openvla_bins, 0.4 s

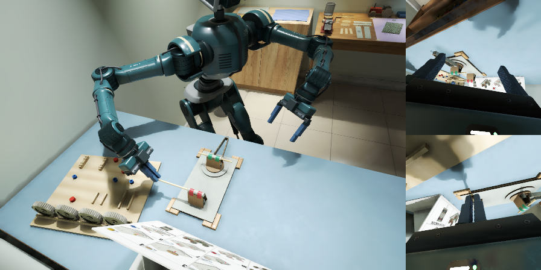R -163 145 785, 57 72 39, 40 -66 64, 5. L 290 -22 835, -43 80 41, 46 59 -67, 110. Base. Camera 712, -9 -72 -69

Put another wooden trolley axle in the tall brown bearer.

135 130 125 128 128 128 0 128 128 128 128 128 128 255 128 128 128
